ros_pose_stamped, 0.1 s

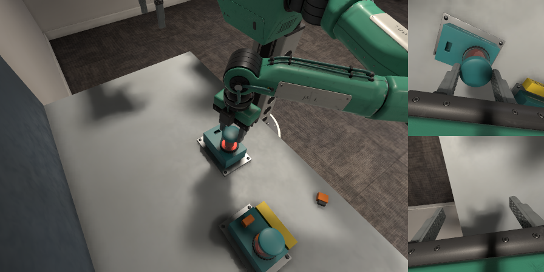R 439 -122 261, 0 0 -100, 0 100 0, 110. L 469 338 129, 0 0 -100, -17 99 0, 53. Camera 751 578 621, -35 -46 -82, -80 60 1
right_pose: {position: {x: 0.4394, y: -0.1216, z: 0.2607}, orientation: {x: 0.000, y: -1.000, z: 0.001, w: 0.001}}
right_gripper: {position: 0.1100}
left_pose: {position: {x: 0.4687, y: 0.3379, z: 0.1294}, orientation: {x: 0.085, y: -0.996, z: 0.000, w: 0.001}}
left_gripper: {position: 0.0525}

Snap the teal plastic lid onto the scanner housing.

right_pose: {position: {x: 0.4395, y: -0.1218, z: 0.2603}, orientation: {x: 0.000, y: -1.000, z: 0.001, w: 0.000}}
left_pose: {position: {x: 0.4689, y: 0.3381, z: 0.1294}, orientation: {x: 0.086, y: -0.996, z: 0.001, w: 0.001}}
left_gripper: {position: 0.0695}
